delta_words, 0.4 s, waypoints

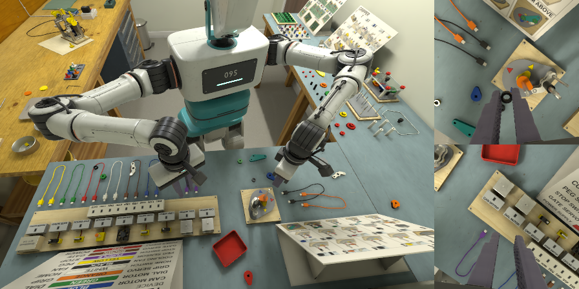R -85 561 238, 1 100 -1, -81 0 -59, 24. L 230 625 300, 0 100 1, -62 1 -78, 17. Base. Camera 782, 2 81 59, 100 -2 0

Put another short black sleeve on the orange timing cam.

R left 57 down 23 near 2 tipaway 0 L left 29 down 8 near 20 tipnear 1 close 16
